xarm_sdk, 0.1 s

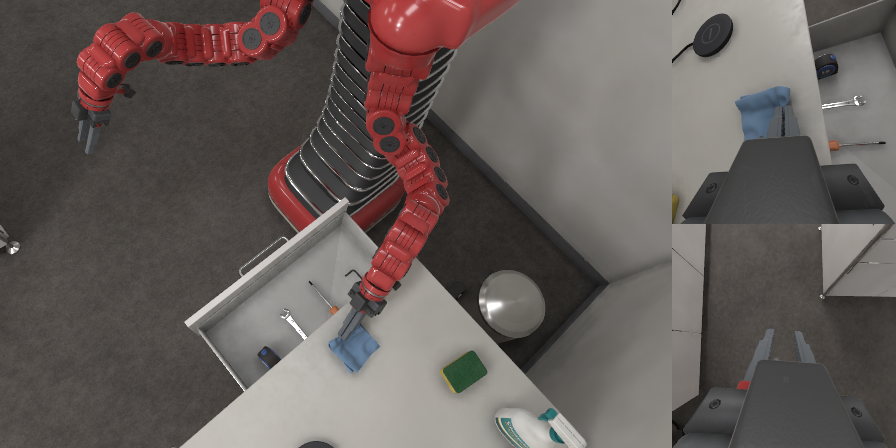R 727 -222 297, 50 -4 -87, -8 -100 0, 29. L 531 523 193, 67 19 -71, 0 -97 -26, 2. Camera 739 561 1395, -29 -21 -93, -75 66 9
right.set_servo_cartesian([726.9, -222.4, 296.6, -179.8, -30.0, -4.9])
right.set_gripper_position(307)
left.set_servo_cartesian([530.9, 523.0, 193.4, -159.9, -40.6, -13.4])
left.set_gripper_position(23)

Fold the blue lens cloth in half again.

right.set_servo_cartesian([726.9, -222.4, 296.6, -179.9, -30.0, -4.9])
left.set_servo_cartesian([532.4, 522.7, 191.9, -160.0, -40.5, -13.4])
left.set_gripper_position(215)
